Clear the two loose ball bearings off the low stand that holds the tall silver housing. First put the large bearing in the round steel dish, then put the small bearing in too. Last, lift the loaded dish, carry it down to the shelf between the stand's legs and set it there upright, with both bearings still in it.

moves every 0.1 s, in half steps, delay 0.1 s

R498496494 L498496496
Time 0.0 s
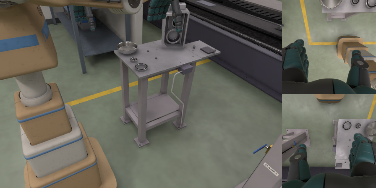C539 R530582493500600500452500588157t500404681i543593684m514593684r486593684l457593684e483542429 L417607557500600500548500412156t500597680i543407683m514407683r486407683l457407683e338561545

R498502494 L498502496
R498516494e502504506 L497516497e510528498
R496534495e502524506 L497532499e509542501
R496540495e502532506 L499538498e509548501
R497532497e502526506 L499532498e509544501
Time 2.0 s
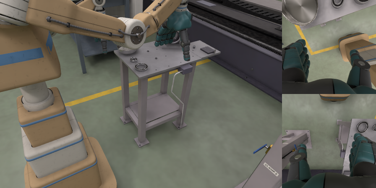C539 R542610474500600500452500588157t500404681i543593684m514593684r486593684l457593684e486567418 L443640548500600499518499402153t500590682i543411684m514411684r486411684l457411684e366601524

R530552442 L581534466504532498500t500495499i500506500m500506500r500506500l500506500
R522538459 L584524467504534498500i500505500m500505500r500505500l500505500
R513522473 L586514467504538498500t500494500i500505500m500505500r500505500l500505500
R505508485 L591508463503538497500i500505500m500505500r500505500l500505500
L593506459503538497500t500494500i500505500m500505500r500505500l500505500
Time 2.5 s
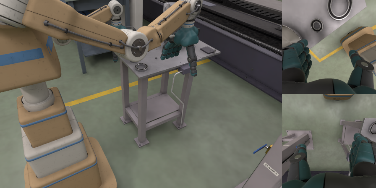C539 R548621463500600500452500588157t500404681i543593684m514593684r486593684l457593684e488574409 L464648540500600500488500401140t500585681i543419684m514419684r486419684l457419684e390605509

R497498497 L597504458504538498500t500491500i500505500m500505500r500505500l500505500
L600504459504538498500t500494500i500507500m500507500r500507500l500507500
L600506459503538497500t500491499i500505500m500505500r500505500l500505500
L591504463503534497500t500497499i500505500m500505500r500505500l500505500
L568502472503526497500t500496499i500505500m500505500r500505500l500505500
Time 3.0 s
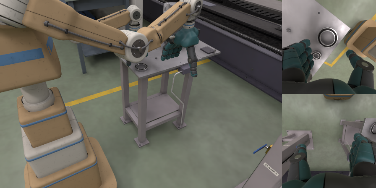C539 R548622463500600500452500588157t500404681i543593684m514593684r486593684l457593684e487574409 L493651529500600501451501413121t500574681i543428683m514428683r486428683l457428683e413598500

L543498484501518497500t500496500i500505500m500505500r500505500l500505500
L518498492501510497500t500494500i500502500m500502500r500502500l500502500
L504496498t500487501i500505500m500505500r500505500l500505500
Lt500498500i500501500m500501500r500501500l500501500
Lt500501500i500501500m500501500r500501500l500501500
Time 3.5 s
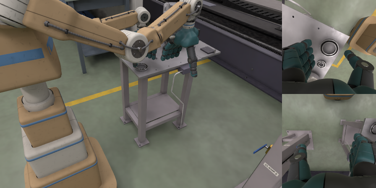C539 R548622463500600500452500588157t500404681i543593684m514593684r486593684l457593684e487574408 L501652526501600502441502419107t500566681i543434683m514434683r486434683l457434683e422592498

hold
hold
L497494499
L495492498
hold
hold
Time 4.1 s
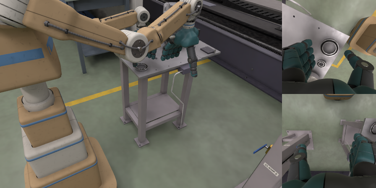C539 R548622463500600500452500588157t500404681i543593684m514593684r486593684l457593684e487574408 L501651526501600502441503419109t500569680i543434683m514434683r486434683l457434683e421593498

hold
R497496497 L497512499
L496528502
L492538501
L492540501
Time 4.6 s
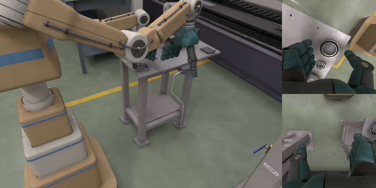C539 R548622463500600500452500588157t500404681i543593684m514593684r486593684l457593684e487574408 L501656526501600502441502419109t500569680i543434683m514434683r486434683l457434683e421593498

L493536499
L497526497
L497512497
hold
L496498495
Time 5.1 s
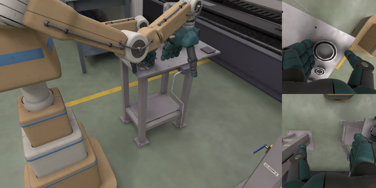C539 R548622463500600500452500588157t500404681i543593684m514593684r486593684l457593684e487574408 L500664527501600502441503419110t500569680i543433683m514433683r486433683l457433683e420593497

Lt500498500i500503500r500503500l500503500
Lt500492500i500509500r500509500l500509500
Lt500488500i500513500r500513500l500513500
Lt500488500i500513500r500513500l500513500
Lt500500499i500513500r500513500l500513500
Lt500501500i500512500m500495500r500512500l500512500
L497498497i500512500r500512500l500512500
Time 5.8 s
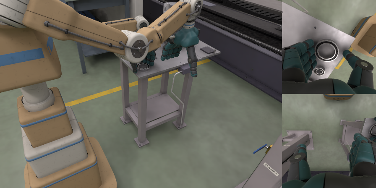C539 R548622463500600500452500588157t500404681i543593684m514593684r486593684l457593684e487574408 L500664527501600502441503419097t500563680i543440683m514440683r486440683l457440683e420594497

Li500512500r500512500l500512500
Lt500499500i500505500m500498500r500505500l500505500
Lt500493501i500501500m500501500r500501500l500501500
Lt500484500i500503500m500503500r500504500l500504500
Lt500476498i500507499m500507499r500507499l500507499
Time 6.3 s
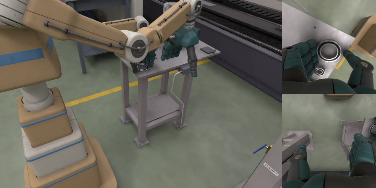C539 R548622463500600500452500588157t500404681i543593684m514593684r486593684l457593684e487574408 L500664526501600502441502419091t500563680i543447684m514447684r486447684l457447684e420594497

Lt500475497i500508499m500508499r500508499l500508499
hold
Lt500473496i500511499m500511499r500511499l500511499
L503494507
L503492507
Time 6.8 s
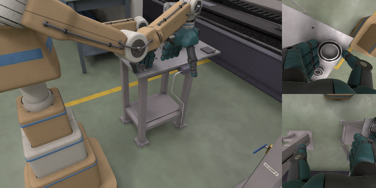C539 R548622462500600500452500588157t500404681i543593684m514593684r486593684l457593684e488574409 L499664525501600501441502420080t500557680i543451683m514451683r486451683l457451683e420594497

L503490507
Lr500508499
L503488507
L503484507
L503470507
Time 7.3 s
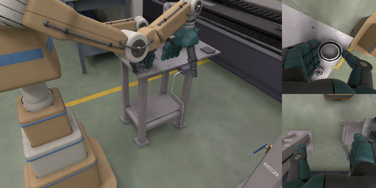C539 R548622463500600500452500588157t500404681i543593684m514593684r486593684l457593684e488574409 L499664526501600502441502420079t500557680i543453683m514452683r486453683l457453683e420594497

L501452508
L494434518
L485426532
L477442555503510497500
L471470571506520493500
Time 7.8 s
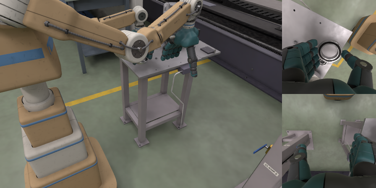C539 R548622463500600500452500588157t500404681i543593684m514593684r486593684l457593684e487574408 L499652530502600502441503419079t500556680i543452683m514452683r486452683l457452683e419593500

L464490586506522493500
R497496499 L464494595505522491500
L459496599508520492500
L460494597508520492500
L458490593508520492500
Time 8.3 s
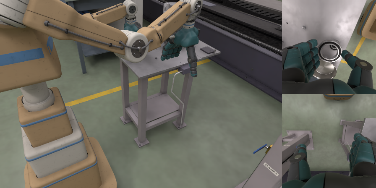C539 R548622463500600500452500588157t500404681i543593684m514593684r486593684l457593684e487574408 L489649557510599507425513435079t500556679i543452683m514452683r486452683l457452683e408594514

L457490594508520492500
L458492593508518492500
L462494585506516493500
L472496563504514494500
L482496540505508496500
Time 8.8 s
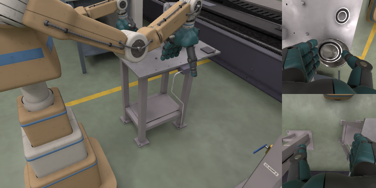C539 R548622463500600500452500588157t500404681i543593684m514593684r486593684l457593684e487574408 L478649582518598510416521450079t500556679i543452683m514452683r486452683l457452683e397589528

L493494514504504498500
L496494500
hold
hold
hold
hold
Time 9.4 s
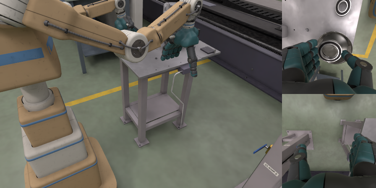C539 R548622463500600500452500588157t500404681i543593684m514593684r486593684l457593684e488574408 L477649586519598511414522453079t500556679i543452683m514452683r486452683l457452683e395587531

hold
L500492494
hold
hold
hold
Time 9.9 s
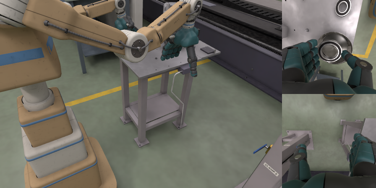C539 R548622463500600500452500588157t500404681i543593684m514593684r486593684l457593684e488574408 L477649586519598511415522453079t500556679i543452683m514452683r486452683l457452683e395588531

L498502501
L500508504
L500516504
L497520503
L498518501
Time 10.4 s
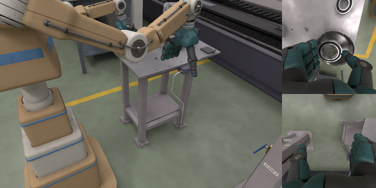C539 R548622463500600500452500588157t500404681i543593684m514593684r486593684l457593684e487574408 L477653587519598510414522453079t500556679i543452683m514452683r486452683l457452683e396587531

L499510498
hold
L497496497t500481498i500507499m500508499r500507499l500507499
Lt500494500i500502500m500503500r500502500l500502500
Lt500501500i500499500m500499500r500499500l500499500
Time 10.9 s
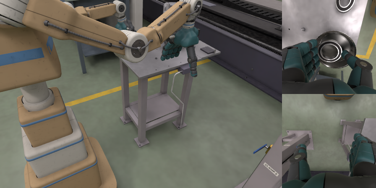C539 R548622463500600500452500588157t500404681i543593684m514593684r486593684l457593684e487574408 L477656588519598511414522453079t500556679i543451683m514451683r486451683l457451683e397587530

Lt500501500i500499500m500499500r500499500l500499500
Lt500501500i500498500m500498500r500498500l500498500
Lt500502500i500497500m500497500r500497500l500497500
L498496496t500504500i500493500m500493500r500493500l500493500
Lt500503500
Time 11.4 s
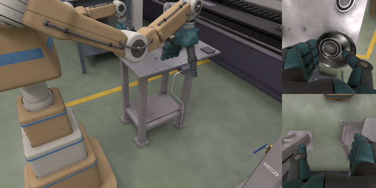C539 R548622463500600500452500588157t500404681i543593684m514593684r486593684l457593684e488574408 L477656588520597511415522453084t500558680i543449683m514449683r486449683l457449683e397587530

Lt500502501
hold
L498494496
L498482496i500499500m500499500r500499500l500499500
L501470491t500497500i500501500m500501500r500501500l500501500
L506464472499500503500
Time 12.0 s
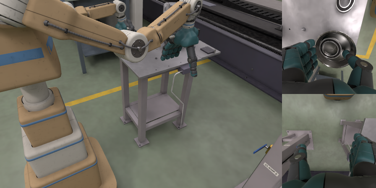C539 R548622463500600500452500588157t500404681i543593684m514593684r486593684l457593684e488574408 L477656588519598511415522453092t500561680i543444683m514444683r486444683l457444683e397587530

L515466446496500506500t500498500i500502500m500502500r500502500l500502500
L523480425494500511500i500501500m500501500r500501500l500501500
L526494416495500513500t500492500i500504500m500504500r500504500l500504500
L528500411494500511500t500498500i500502500m500502500r500502500l500502500
L527500409492500512500t500495500i500505500m500505500r500505500l500505500
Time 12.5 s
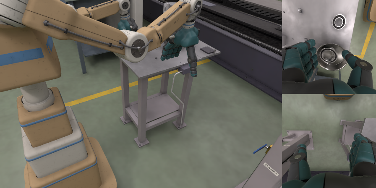C539 R548622463500600500452500588157t500404681i543593684m514593684r486593684l457593684e488574408 L482650573513599507413515452087t500558680i543445683m514445683r486445683l457445683e401590525

L526500411492500512500t500495500i500505500m500505500r500505500l500505500
L523500419494500511500i500505500m500505500r500505500l500505500
L515500437495500509500t500495500i500505500m500505500r500505500l500505500
L509500459t500495500i500502500m500502500r500502500l500502500
L501500482499500503500t500489499i500504500m500504500r500504500l500504500
